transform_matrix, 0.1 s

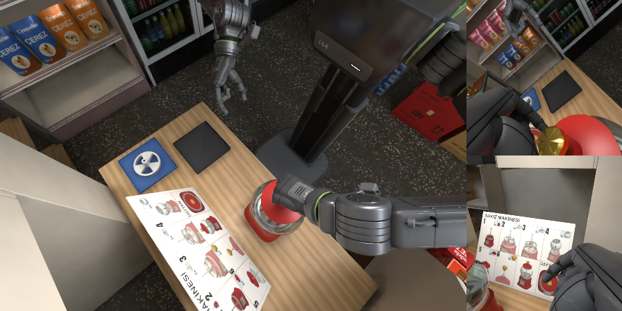R 457 -74 1194, -2 65 -76, 100 3 0, 33, tips 13 8 105, 13 71 106, 5 37 63, -9 34 56, -18 33 50. L 514 187 1167, 0 0 -100, -8 100 0, 18, tips 12 -18 104, 12 -60 105, 6 -37 61, -8 -33 54, -18 -33 49. Base. Camera 682 199 1667, -25 -31 -92, -77 64 -1
right matrix: -0.021 1.000 -0.015 0.457 0.763 0.026 0.646 -0.074 0.646 0.002 -0.763 1.194; gripper: 0.033; thumb: 0.013 0.008 0.105; index: 0.013 0.071 0.106; middle: 0.005 0.037 0.063; ring: -0.009 0.034 0.056; little: -0.018 0.033 0.050
left matrix: -0.997 -0.083 0.000 0.514 -0.083 0.997 0.002 0.187 0.000 0.002 -1.000 1.167; gripper: 0.018; thumb: 0.012 -0.018 0.104; index: 0.012 -0.060 0.105; middle: 0.006 -0.037 0.061; ring: -0.008 -0.033 0.054; little: -0.018 -0.033 0.049
base: 0.000 0.000 0.000

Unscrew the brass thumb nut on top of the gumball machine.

right gripper: 0.034; thumb: 0.013 0.007 0.105; little: -0.018 0.033 0.049
left matrix: -0.996 -0.092 -0.001 0.514 -0.092 0.996 0.002 0.187 0.001 0.002 -1.000 1.168; gripper: 0.002; thumb: 0.013 -0.034 0.100; index: 0.014 -0.043 0.100; middle: 0.006 -0.037 0.058; ring: -0.008 -0.033 0.052; little: -0.017 -0.033 0.047
